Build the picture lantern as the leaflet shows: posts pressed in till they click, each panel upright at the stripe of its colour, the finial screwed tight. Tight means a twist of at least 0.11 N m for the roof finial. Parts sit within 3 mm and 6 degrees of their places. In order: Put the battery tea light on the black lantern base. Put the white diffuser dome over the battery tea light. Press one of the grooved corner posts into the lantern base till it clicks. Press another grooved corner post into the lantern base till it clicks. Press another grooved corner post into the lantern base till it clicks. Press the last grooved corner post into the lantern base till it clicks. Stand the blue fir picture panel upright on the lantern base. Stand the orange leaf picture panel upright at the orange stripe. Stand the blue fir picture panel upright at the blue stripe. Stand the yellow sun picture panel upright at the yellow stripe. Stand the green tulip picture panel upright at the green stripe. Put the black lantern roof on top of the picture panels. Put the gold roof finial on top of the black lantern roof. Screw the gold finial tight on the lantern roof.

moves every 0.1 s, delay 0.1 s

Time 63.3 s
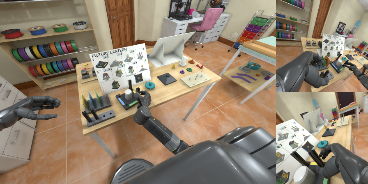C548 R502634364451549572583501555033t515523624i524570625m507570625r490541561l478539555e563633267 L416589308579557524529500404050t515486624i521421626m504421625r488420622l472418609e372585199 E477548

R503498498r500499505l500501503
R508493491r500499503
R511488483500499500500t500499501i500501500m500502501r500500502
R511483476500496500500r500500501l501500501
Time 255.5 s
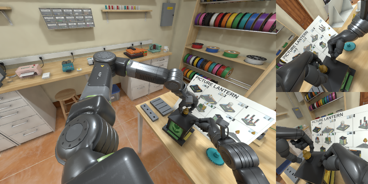C538 R572614332448556565578499563000t509556618i519536619m506547568r490541559l478541553e585613210 L564605342499600500404500471021t514479624i515428625m507456574r490460566l479461559e466546360 E557538

Ri504483488m500499498r500501499l500500499 L502499500500449500500
R498506500t510519490r500501498l500501498 L501500499500445500500e546491499
Ri503486490r500501498 L500499500500442500500
Rm500500498r500501498 L501499500501441501500e560490491
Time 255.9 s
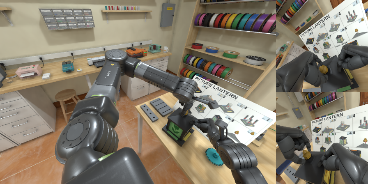C538 R572615332448556565578499563000t509557617i520533618m506547567r490542557l478542552e585614210 L564605342501600499447500415021t514479624i515428625m507456574r490460566l479461559e482543359 E557538

Rl500500499 L501500500500441501500
L501500499500448501500e548497488
L500500499500458501500t500498500e538492487
L499500500500474502500t500493500i500506500e524486489
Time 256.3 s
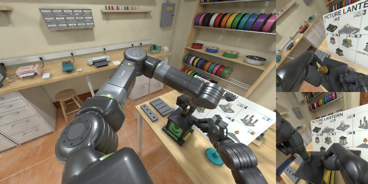C538 R572615332448556565578499563000t509557617i520533618m506548567r490543556l478542551e584614210 L564606342501600500514500401021t514478624i515428625m507456574r490460566l479461559e500541355 E557538

L499499500500486501500t501488500i501511500
L499499500500493501500i501511500e506492496
Lt501498499i501501499m500500499
L500500500500507500500t501494497i501503498m500500497r500500498l500500498e497492499
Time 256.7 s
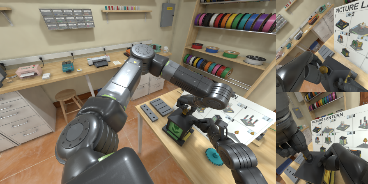C538 R572615332448556565578499563000t509558617i520533618m506548567r490543556l478542551e585614210 L564605342500600500527500404012t515472625i515435626m507456574r490460566l479461559e504538352 E557538

L500500500500521500500t501490496i501507497r500500497
L499499500500538500500m500500497l501500497
Rt509516491 L499499500500551500500t501490498i501508498m500500497r500500497
L499499500500558500500t500491498m500500497r500500497l501500498
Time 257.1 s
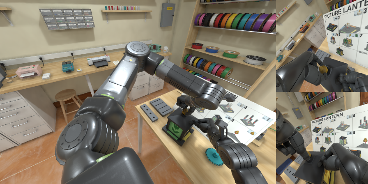C538 R572615332448556565578499563000t509558617i520533618m506548567r490543556l478542551e584614210 L564606342500600500484500401011t516471624i516435624m507456570r490460563l479461556e494537356 E557538

L499499500500560500500m500500497r500500497l500500498
R499505500 L500499500500559500500m500500497r500500497l500500498
L500499500499558499500e446512504
L500499500499553499500m500500497r500499497l500499498
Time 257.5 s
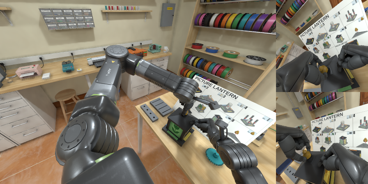C538 R572615332448556565578499563000t509558616i520533618m506548567r490543556l478542551e585614210 L564606342499600500418499442010t516471624i516434625m507456567r491460559l479461554e473542359 E557538

L500499500499547499500
L500499499500543500500i501509498m500500497l500499498
R500506500 L500499500500542500500
L500499500499541499500m500499498r499499499l500499499
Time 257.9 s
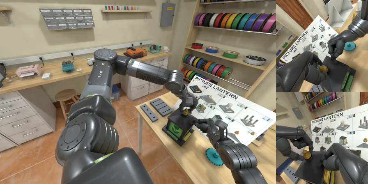C538 R572616332448556565578499563000t509558616i520533618m506548567r490543556l478542551e585614210 L564606342499600501400499499010t516470624i515434625m507456563r491459557l479459552e465544359 E557538

R500505501 L500499500499541499500
L500499500499542500500e512517503
R499505501e499501501 L501499499499545500500t499493498r500498499e520526504
Re499501500 L500499499499549500500
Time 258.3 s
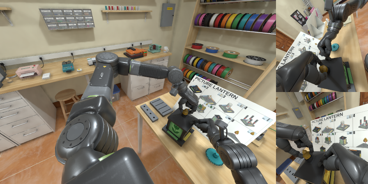C538 R572615332448556565578499563000t509558616i520533618m506548567r490543556l478542551e585614210 L564606342500600501415499553010t516470624i515433625m507455562r490458556l478459551e469550360 E557538

Rt509515492 L500499499499554500500
L500499499500555500500
L500499499500548500500
R499505500 L500499499500536500500t500494499i501507498
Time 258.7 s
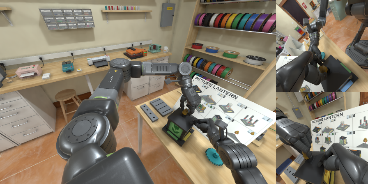C538 R572616332448556565578499563000t509558616i520533618m506548567r490543556l478542551e584614210 L564606342501600500469500595011t514470624i515434625m507455562r490457556l478458551e484555360 E557538

L500499499500522501500t500498500i500501500
L499499499500510501500t500501500i500499500
L499499500i500498500
Lt500501500i500497500
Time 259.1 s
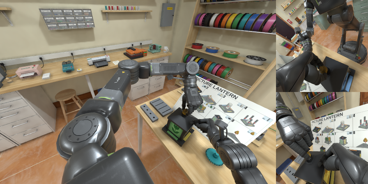C538 R572616332448556565578499563000t509559616i520533618m506548567r490543556l478542551e585614210 L564606342500600499489501599013t514472624i515432625m507455562r490457556l478458551e490555359 E557538

Lt500502500i500497500
L500499499t500503500i500497500
Lt500505500m500501504r500502504l500501502
Lm500502507l500502505
L500499499501489500500t501503500i500499500m499501508r500502507l500501504
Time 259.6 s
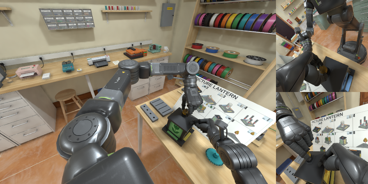C538 R572616332448556565578499563000t509559616i520533618m506548567r490543556l478542551e585614210 L564606342500600500489500599019t514476624i515429625m507456565r490458558l478459552e490555359 E557538

L500500499501475500500m499500506
L499500500500459500500m500500505r500500504l500500502
L499500500500449499500m500500502r500500502e454495504
L499499500500446499500m500500502r500500502
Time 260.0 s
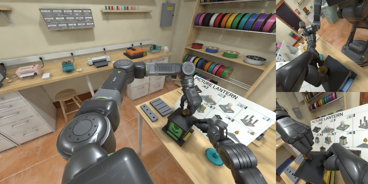C538 R572616332448556565578499563000t509559616i520533618m506548567r490543556l478542551e585614210 L564606342499600500453499588020t515478624i515428625m506457573r490459564l478460556e477555360 E557538

L500498499500447499500l501500502
L500498499500451499500
L501498498500454499500r500500501
L501499498500457499500l500501501
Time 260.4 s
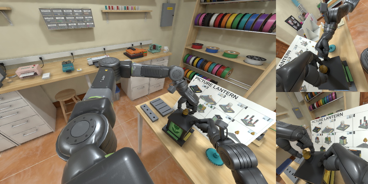C538 R572615332448556565578499563000t509559616i520533618m506548567r490543556l478542551e585614210 L564606342500600501407499537021t515478624i515428625m506457574r490459565l479460559e465552360 E557538

L501500498500457500500
R499505500 L500499499500457500500
L501499500500455500500
L501499500500451500500
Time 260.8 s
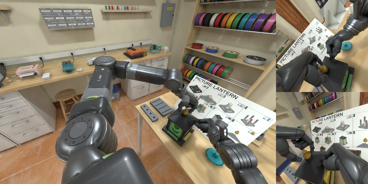C538 R572615332448556565578499563000t509559616i520533618m506548567r490543556l478542551e585614210 L564606342500600500402500481021t515478624i515428625m506457574r490459566l478461559e466551360 E557538

L502500500500447500500e536496502
L501499499500444500500
L501499500500442500500e556493496
R499506500 L501500499501440501500
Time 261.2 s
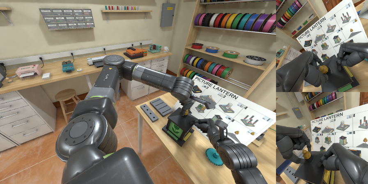C538 R572616332448556565578499563000t509559616i520533618m506548567r490543556l478542551e585614210 L564606342501600499439500421021t515478624i515428625m506457574r490459566l478461559e481550360 E557538

L501500500501441501500e559494489
L500500498500449502500e549486487
L500499499500458501500e538477486
L500499500500473502500t500494500i500506500e525476488
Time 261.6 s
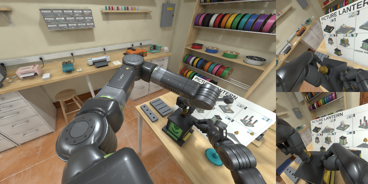C538 R572616332448556565578499563000t509559616i520533618m506548567r490543556l478542551e584614210 L564606342501600500507500400021t515478624i515428625m506457574r490459566l478461559e500545355 E557538

L500498500500485501500t500489500i500511500
L499499500500493501500i501511500e506491496
R499505501 Lt500499500i500501500e503492497
L499500500500507500500t501495498i501504498m500500498r500500498l501499498
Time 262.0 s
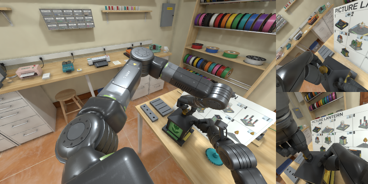C538 R572616332448556565578499563000t509559616i520533618m506548567r490543556l478542551e584614210 L564605342500600500527500404011t515472625i515435626m506457574r490459566l478461559e504540353 E557538

L500500500500521500500t501491497i501507497m500500497r500500497
L500500500500538500500m500500497l501500497e470497510
L499499500500551500500t500490498i501510498m500500497r500500497l500500498
L499499500500559500500m500500497r500500497l500500498
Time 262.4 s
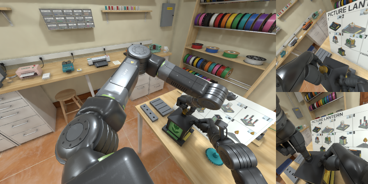C538 R572616332448556565578499563000t509559616i520533617m506548567r490543556l478542551e584614210 L564606342500600500493500400010t516471624i516435625m506457571r490460563l479461557e494539356 E557538

L499499500500560500500m500500497r500500497l500500498
L499499500500559500500m500500497r500500497l501499498
L500499500499556500500
L500499500499552499500t499491498m500500497r500499497l500499498
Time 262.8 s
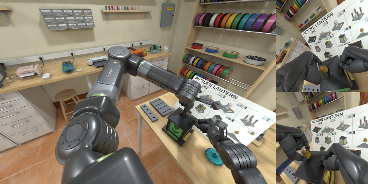C538 R572616332448556565578499563000t509559616i520533617m506548567r490543556l478542551e585614210 L564606342499600501424500435010t516470624i515434625m506456567r490460560l479460554e473544360 E557538

Ri503487491 L500500500499547499500e470506499
L499500500499544499500
L500500500499541500500i502511497m500499498r499499498l500499498
Rt508505499i501496498l501500500 L500500500499540500500
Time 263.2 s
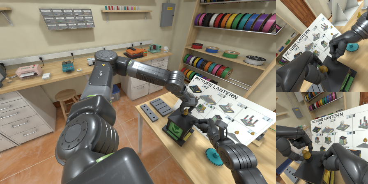C538 R572616332448556565578499563000t509559616i520533618m506548567r490543556l478542551e585614210 L564606342500600501400500493010t516470624i515434625m506456564r490459557l479459552e465545359 E557538

Rm501498499r500500501l501500501 L500499500500541500500
Rm501497500 L500499500499542500500e512516503
Rt507496504i500502501r500499502l501499502 L500499499499545500500e519524504
Rt506495504i499503502m500497500r500499503l501499502 L500500499499549500500
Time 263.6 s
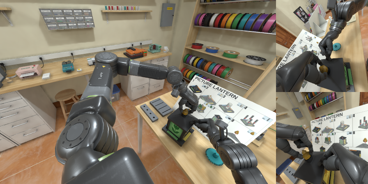C538 R573616332449556565578499563000t509558617i519536620m506547567r490543557l478542552e585614210 L564606342500600501412499547010t516470624i515434625m506455563r490458556l478458551e468551360 E557538

Rt506493504i499505502m500497500l500499502 L500500499499554500500
Rt506489506i498508503m500497502r500499503l500499503 L500499499499555501500
Rt506493504i499503501m500498503r500499503l500499503 L499499499499548500500e544501497
Rt506497503i500499500m500498502l501500502 L499499499500537500500t499495498i501507498r500499500
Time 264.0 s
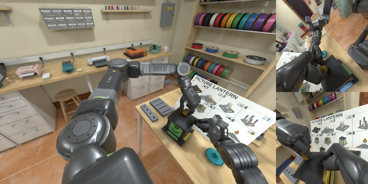C538 R573615332449556565578498563000t509556618i518541622m506545568r490541561l478540555e585614210 L564606342500600500463500593010t516470624i515434625m506455563r490458556l478458551e484555360 E557538

Rt506493504i499503501 L499499499501521500500t500498500i500501500r500499500
R495505499t506494504i499503501 L499499499501510500500t500501500i500499500r500501500
R495505500t506493504i499505502m500499502 Lt500501500i500498500r500501500
Ri499506503 Lt500502500i500498500
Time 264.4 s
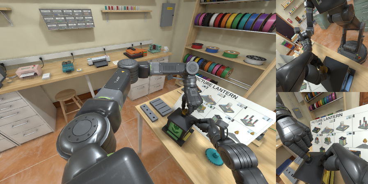C538 R573615332449556565578498563000t509556618i519538621m506545569r490541562l479540556e584614210 L564606342501600500489500599013t516472624i515433625m506455563r490458556l478458551e489554359 E557538

Rt509519490i504480487m500499499r500501498l500500498 Lt500502500i500498500
Rt506492505i499506503 Lt500506500i500495500m500501503r500501502l500501501
Rt506492505m500499501r500500499l500500499 Li500497500m500500506r500501504l500502505
Rt506489506i498510504m500498502r500499502l500500501 L500500499500499500500m500501507l500501504
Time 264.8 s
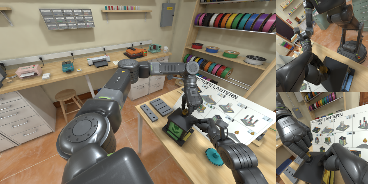C538 R573615332449556565578499563000t509556618i519539621m506545568r490541561l479540555e585614210 L564606342501600500489500599018t515476624i515429625m506456565r490459557l478459551e489554359 E557538

Rt506486506i498511504m500498504r500499503l500499503 L499500499500489500500m500500506r500500506l501502504
Rm500498504r500500504l500499503 L499500499500475500500m500500505l501501504
Rt510519489i505478485m500499502r500500501l500500501 L498499500500459500500m500500502r500500504l501501504
Rm500500498r500500497l501501498 L498499500500449500500m500500502e455496503
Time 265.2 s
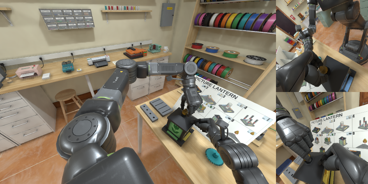C538 R573615332449556565578498563000t509555618i519540621m506544569r490541564l478539558e584614210 L564606342500600500468500595021t515478624i515428625m506456572r490460563l479461557e481555360 E557538

Rt506490505i498509504m500500499r500500497 L499498500500446499500r500500502
R497504500t507495504i499507504m500499501 L500498499500448499500
Rt507497504i499503502 L501499499500451499500m500500501
R496505500t507495504i500501501 L500499498500454499500e479490497
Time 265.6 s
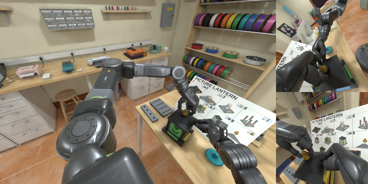C538 R573616332449556565578499563000t509556618i519540621m506545568r490541561l479540556e585614210 L564607342499600501414499551021t515478624i515428625m506457574r490460566l479461559e467553360 E557538

Rt506486507i498510504r500500501l500500501 L500498498500457499500
Ri498510504m500498503r500500502l500499502 L499499498499457500500
Rm500498504r500500503l500499503 L499498499499456500500
Rm500498504r500500503 L500499500500455500500
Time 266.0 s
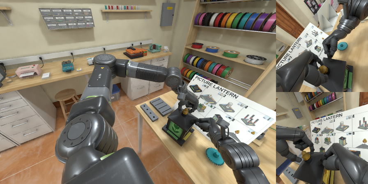C538 R573614332449556565578498563000t509555619i518542622m506545569r490540563l479539557e585613210 L564605342499600500400499495021t515478624i515428625m507457574r490460566l479461559e464549360 E557538

R495506500m500499504l500500502 L501498500501452500500
L501499499501447500500
Rt510520488i505477485m501499499r500500497l500500497 L500499499500443500500
R495505500m501500497l501500497 L500499500500441500500
